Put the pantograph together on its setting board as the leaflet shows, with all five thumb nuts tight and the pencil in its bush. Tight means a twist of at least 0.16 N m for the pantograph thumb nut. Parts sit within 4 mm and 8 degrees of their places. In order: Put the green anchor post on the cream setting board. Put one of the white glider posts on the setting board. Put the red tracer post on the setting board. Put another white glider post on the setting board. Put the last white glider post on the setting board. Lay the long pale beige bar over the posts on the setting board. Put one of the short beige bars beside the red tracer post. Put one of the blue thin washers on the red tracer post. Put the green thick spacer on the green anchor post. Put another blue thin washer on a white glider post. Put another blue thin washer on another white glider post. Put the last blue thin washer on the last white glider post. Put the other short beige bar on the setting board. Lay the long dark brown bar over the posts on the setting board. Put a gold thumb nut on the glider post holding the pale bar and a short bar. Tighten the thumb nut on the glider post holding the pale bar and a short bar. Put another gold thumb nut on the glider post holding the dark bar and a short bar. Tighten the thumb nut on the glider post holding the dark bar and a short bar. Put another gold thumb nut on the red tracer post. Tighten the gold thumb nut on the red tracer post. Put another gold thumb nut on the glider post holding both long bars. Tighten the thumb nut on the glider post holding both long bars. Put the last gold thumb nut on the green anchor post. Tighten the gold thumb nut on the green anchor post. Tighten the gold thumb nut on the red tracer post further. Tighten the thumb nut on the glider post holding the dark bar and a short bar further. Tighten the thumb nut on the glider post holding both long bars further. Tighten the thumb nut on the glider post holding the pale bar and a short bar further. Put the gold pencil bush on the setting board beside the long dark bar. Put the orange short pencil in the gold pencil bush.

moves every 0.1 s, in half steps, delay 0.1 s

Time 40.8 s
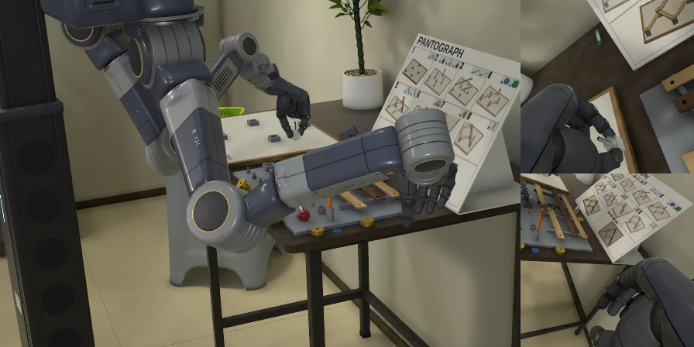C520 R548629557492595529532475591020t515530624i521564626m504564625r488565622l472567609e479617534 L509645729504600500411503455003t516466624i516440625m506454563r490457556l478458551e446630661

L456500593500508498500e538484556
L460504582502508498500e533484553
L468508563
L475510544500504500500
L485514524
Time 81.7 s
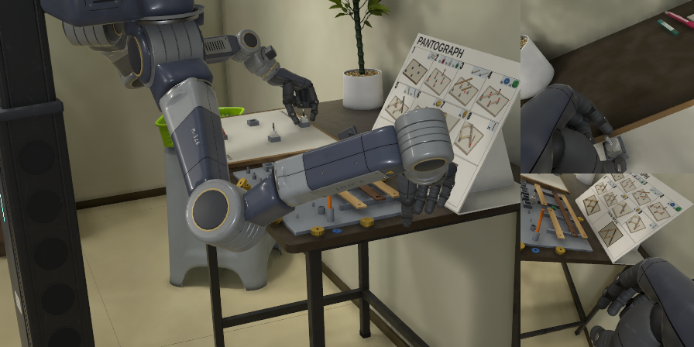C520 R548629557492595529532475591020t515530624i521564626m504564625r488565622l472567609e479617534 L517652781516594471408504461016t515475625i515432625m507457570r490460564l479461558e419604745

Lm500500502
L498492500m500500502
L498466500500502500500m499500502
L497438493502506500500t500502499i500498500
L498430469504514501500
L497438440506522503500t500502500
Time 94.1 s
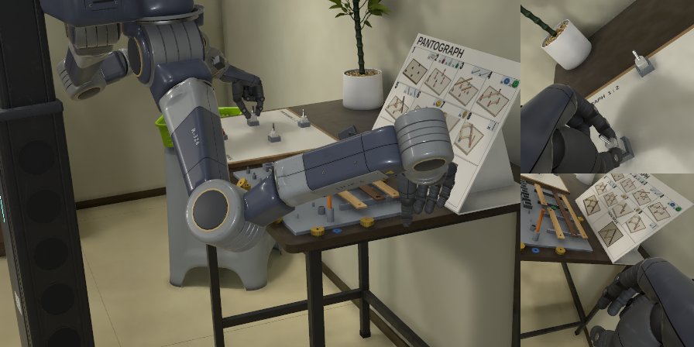C520 R548629557492595529532475591020t515530624i521564626m504564625r488565622l472567609e479617534 L484649790513599501409513461002t515465624i516440625m507455563r490457555l478458551e388608739

L500502500500498500500
L498502500500494500500
hold
L498502500500500500500
L498502498500506500500
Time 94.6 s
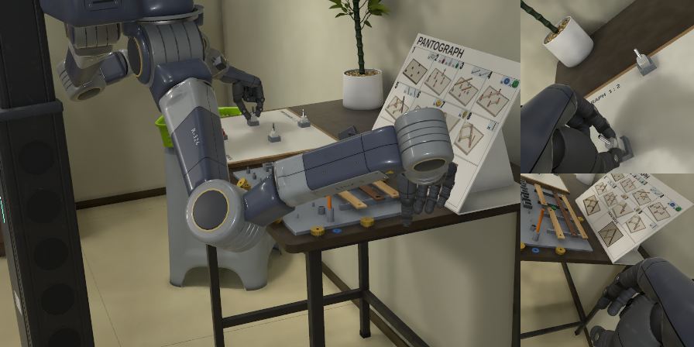C520 R548629557492595529532475591020t515530624i521564626m504564625r488565622l472567609e479617534 L484650790513599501410512459002t515465624i516440625m507455563r490457555l478458551e388608739

L496502497500508500500
L498502498500506500500
L498502498
L500502498500498500500
L500502498500492498500
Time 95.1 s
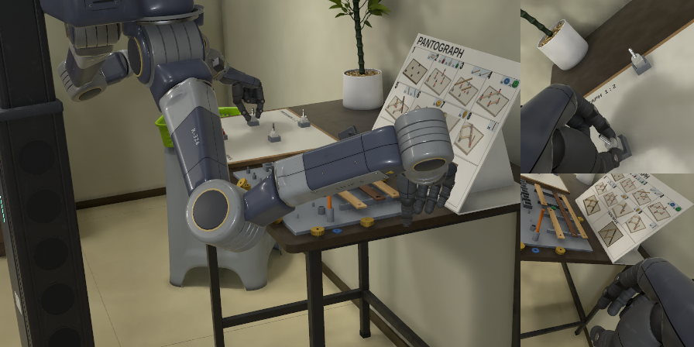C520 R548629557492595529532475591020t515530624i521564626m504564625r488565622l472567609e479617534 L484651790513599501408512463002t515465624i516440625m507455563r490457555l478458551e388608739

L500502498500492500500
L500502500500496500500t504485495
L500502502500500500500
L498502502500506500500
L498502502500508500500
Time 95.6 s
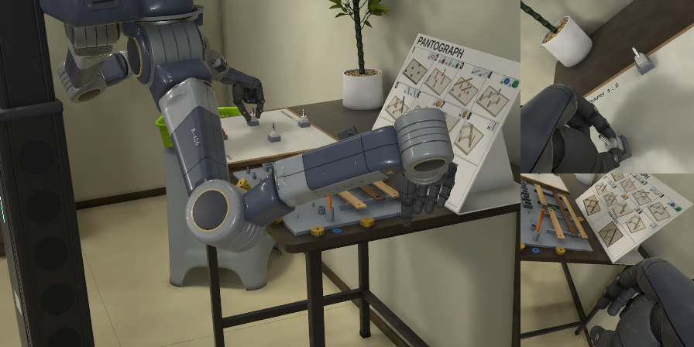C520 R548629557492595529532475591020t515530624i521564626m504564625r488565622l472567609e479617534 L484651790513599501409513460002t515465624i516440625m507455563r490457555l478458551e388609738

L496502501500506500500
L496500499500502500500
L498502498500496500500
L500502498
hold
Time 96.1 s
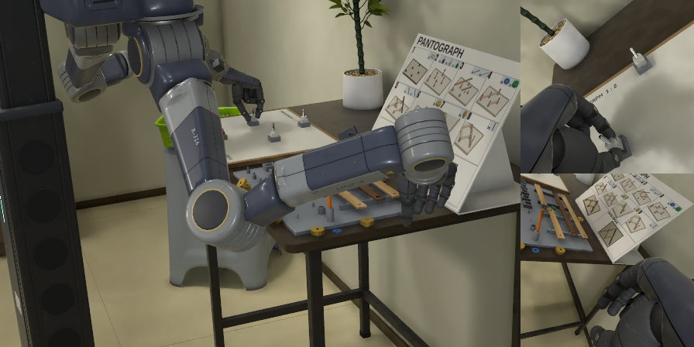C520 R548629557492595529532475591020t515530624i521564626m504564625r488565622l472567609e479617534 L484651790514599501409513462002t516465624i516440625m507455563r490457555l478458551e388609738

hold
Lt502489497i501511496
Lt500497499i500503499
Lt500501500i500499500
Lt500502500i500498500
Lt500503500i500497500
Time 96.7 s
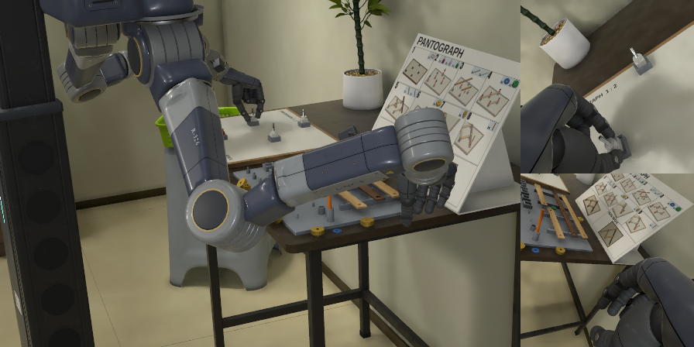C520 R548629557492595529532475591020t515530624i521564626m504564625r488565622l472567609e479617534 L484651790513599501409513462005t515467624i516439625m507455563r490457555l478458551e388609738

Lt501505500i500496500m500500501
Lt501507500i500494500m500500502r500501502l500501501
Lt500507500m500501507r500502506l501502505
Lt500504500i499497500m500500506r500502505l501503505
Lt499501500m500500506r500502507l501502506
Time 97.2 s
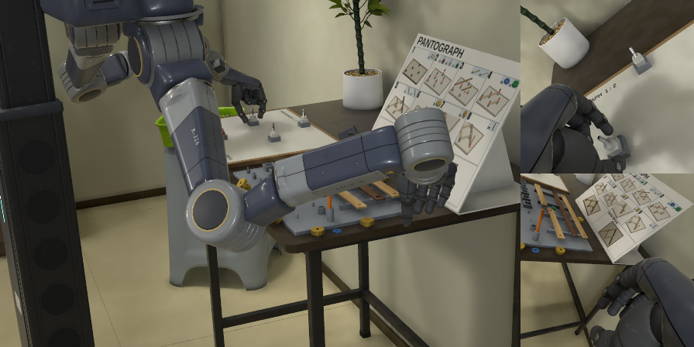C520 R548629557492595529532475591020t515530624i521564626m504564625r488565622l472567609e479617534 L485651790513599501409513462014t515474624i516433625m507456565r490458558l478459552e388609738

Lt500499500m500500502l500500503
Lm500500502r500501504l500500503
Lm499500502r500500502
hold
Lm500500502
L498492498m500500502r500500501
L501466494l500500501
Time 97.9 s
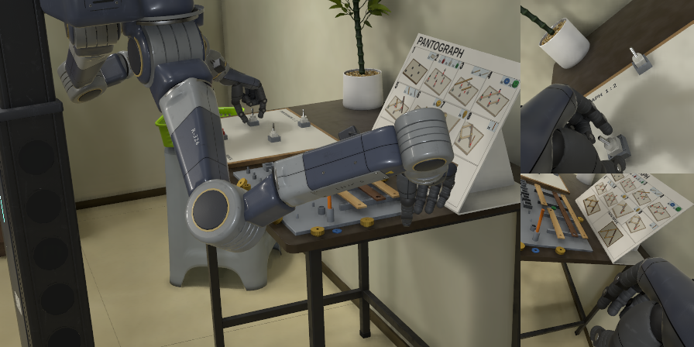C520 R548629557492595529532475591020t515530624i521564626m504564625r488565622l472567609e479617534 L484651790513599501409513462015t515474624i515432625m506456572r490460565l478461559e388609738

L507440485t500499500
L522438457500500502500t500495499i500505499m500500499r500500499l501500499
L536452427499500504500t500499500i500501500m500500501r500499500l501500500e506482513
L546476409t500496499i500504499m500501500r500500499l500500499e513492508
L551492404500502502500t500502501i500499501m500500501r500500501l500500501e521504506
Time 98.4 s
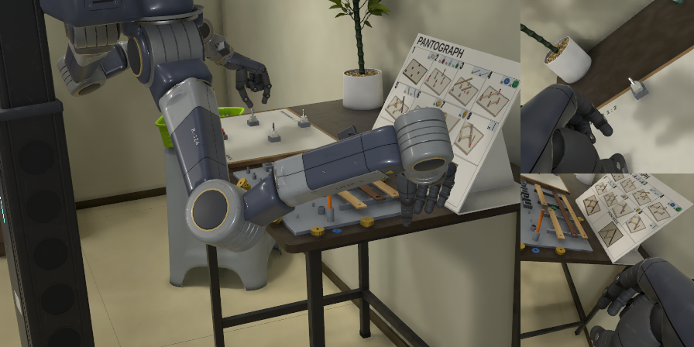C520 R548628557492595529532475591020t515530624i521564626m504564625r488565622l472567609e479617534 L489639781512599501408511462011t515471624i515434625m506456573r490460566l479461559e388605741

L551498402499502504500e533508506
L553500402e541508508
L553500404500502502500t500501500e548508507
L551500404497502504500e554508506
L549500403e562504506
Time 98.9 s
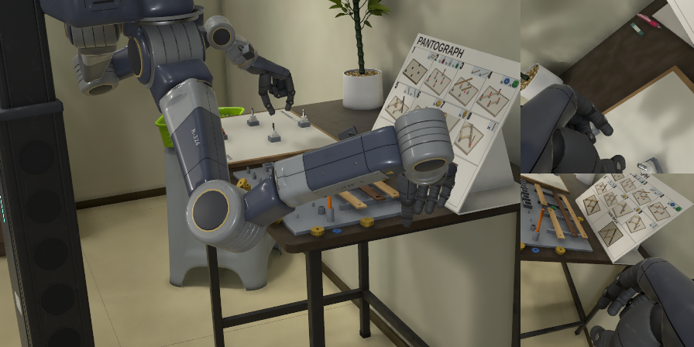C520 R548629557492595529532475591020t515530624i521564626m504564625r488565622l472567609e479617534 L504638755509600501408509463014t515473625i515433626m506456574r490460567l479461560e397607742

L551500404499500504500
L551500404
L551498404500502502500
L551498404500502502500e584494495
L551496404499502504500e591488491
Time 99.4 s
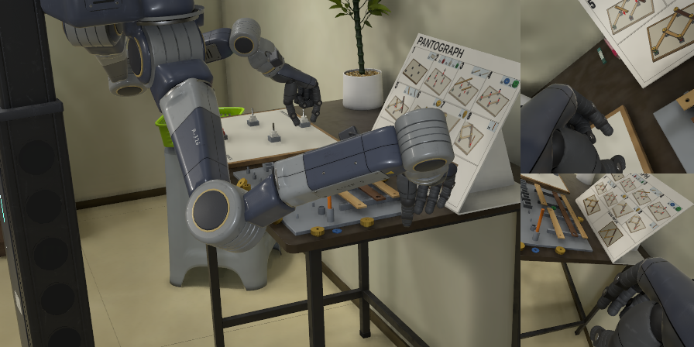C520 R548629557492595529532475591020t515530624i521564626m504564625r488565622l472567609e479617534 L516639731506600500407506463014t515474624i515433626m506456574r490460567l479461560e416608742

L550496406e593490483
L551498404500502502500e592490475
L550500406500502502500e592488466
L550500406500502502500e589488458
L548502405500500502500e588486451
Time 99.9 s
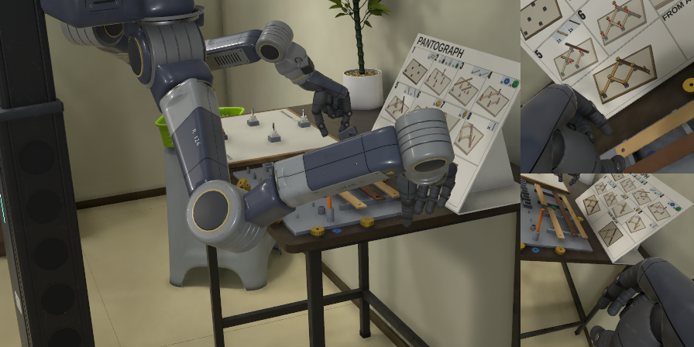C520 R548629557492595529532475591020t515530624i521564626m504564625r488565622l472567609e479617534 L532638702503600499406503465014t515474624i515433626m506456574r490460567l479461560e441605737

L546502409500500502500e583484446
L541502424500502502500
L531504443
L517512464
L508514481500500500500
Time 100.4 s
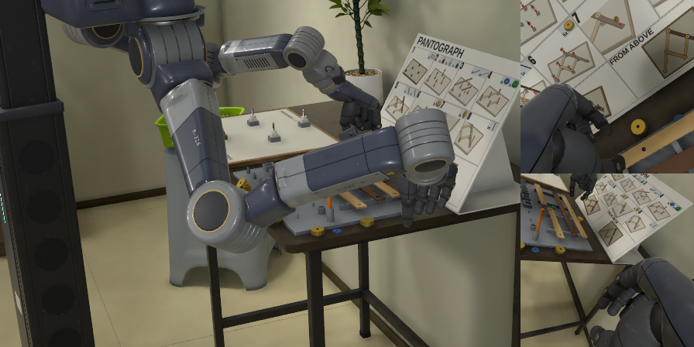C520 R548629556492595529532475591020t515530624i521564626m504564625r488565622l472567609e479617534 L544639680500600499406500466014t515474624i515433626m506456574r490460567l479461560e460602724

hold
hold
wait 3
L496500501
hold
hold
